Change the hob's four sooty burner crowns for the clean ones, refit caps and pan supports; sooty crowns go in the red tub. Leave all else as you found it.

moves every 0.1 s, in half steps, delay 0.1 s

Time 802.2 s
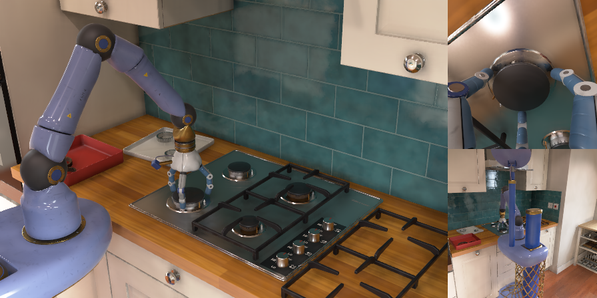C525 R468715633500600500519500598107t500438647i553530647m447530647e419592609

R500466502
R500454502
R500450500
R502458498
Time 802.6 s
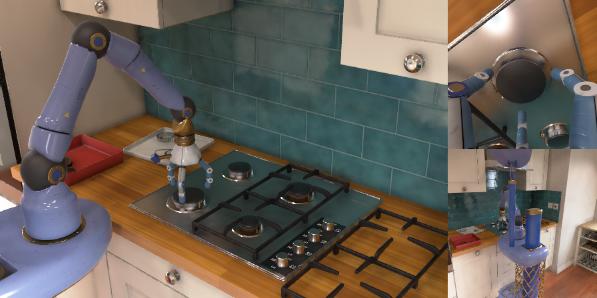C525 R468708634500600500519500598107t500438647i553530647m447530647e416589606

R502470498
R500486500
hold
hold
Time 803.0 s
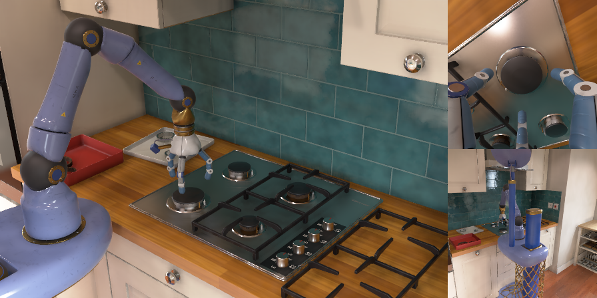C525 R468702633500600500519500598107t500438647i553530647m447530647e413587603

hold
hold
R525498492500498500500t500508500i495498500m505498500
R552498485500494500500t500514500i491495500m509495500
R576498477500492500500i490494500m510494500
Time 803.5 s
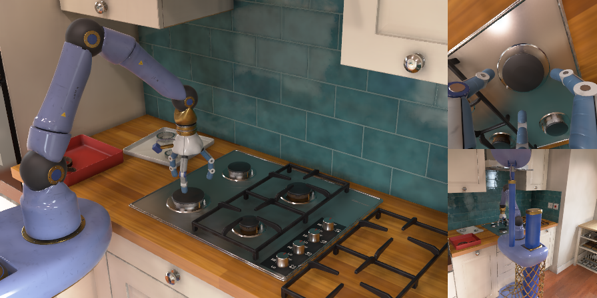C525 R471701633500600500518500598100t500443647i551529647m450529647e414587603

R591496474500490500500i490494500m510494500
R599494471500488500500i490494500m510494500
R603496469500488498500t500503500i490494500m510494500
R603496467500488498500t500507500i495498500m504497500e558542499
